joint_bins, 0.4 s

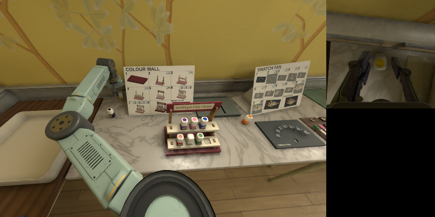R joints -66 92 82 66 97 81 165, 837 370 67, 30 8 -95, 26 -96 0, 46. Torso joints 616. Base. Camera 237 7 547, 70 6 -72, 9 -100 0

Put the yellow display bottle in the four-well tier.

128 128 128 129 128 128 128 12 128 128 128 128
